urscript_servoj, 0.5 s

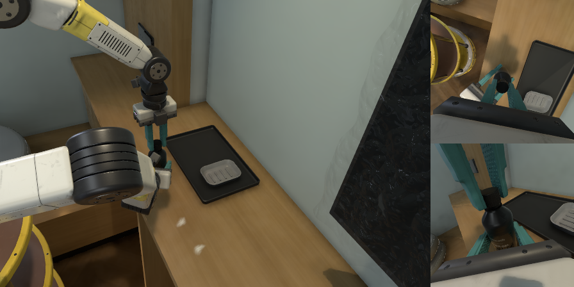R joints 19 65 25 111 -60 -34 -13, 658 86 52, 48 77 -43, 85 -53 0, 55. L joints -26 45 -26 91 12 49 92, 651 75 150, 0 0 -100, 100 5 0, 29. Camera 379 -696 849, 40 65 -65, 88 -47 7
servoj([0.3373, 1.1420, 0.4378, 1.9295, -1.0400, -0.5990, -0.2331]) # right
rq_move(127) # right
servoj([-0.4558, 0.7867, -0.4522, 1.5840, 0.2064, 0.8474, 1.6092]) # left
rq_move(189) # left

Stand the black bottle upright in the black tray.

servoj([0.3395, 1.1435, 0.4395, 1.9287, -1.0447, -0.5998, -0.2289]) # right
rq_move(149) # right
servoj([-0.3939, 0.7708, -0.3556, 1.5818, 0.1109, 0.8409, 1.2895]) # left
rq_move(212) # left
